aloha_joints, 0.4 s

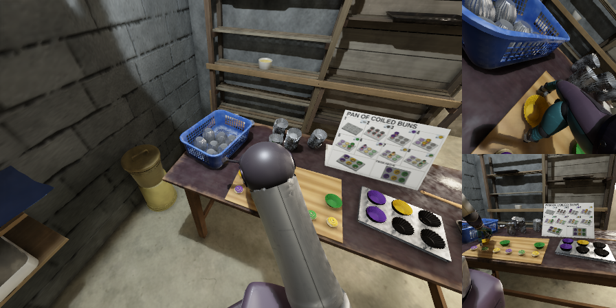R joints -47 52 -18 87 -15 10 43, 587 327 31, 0 0 -100, 98 20 0, 91, tips 15 -6 124, 24 99 126, 6 100 126, -10 41 66, -21 39 60. Torso joints 705. Camera 18 186 743, 66 26 -71, 36 -93 0
[-0.825, 0.901, -0.322, 1.519, -0.262, 0.167, 0.742, 0.95, 0.015, -0.006, 0.124, 0.024, 0.099, 0.126, 0.006, 0.100, 0.126, -0.010, 0.041, 0.066, -0.021, 0.039, 0.060, 0.705]

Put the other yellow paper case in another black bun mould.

[-0.826, 0.904, -0.324, 1.519, -0.261, 0.163, 0.744, 0.77, 0.015, 0.006, 0.124, 0.024, 0.088, 0.126, 0.006, 0.089, 0.126, -0.010, 0.041, 0.066, -0.021, 0.039, 0.059, 0.705]
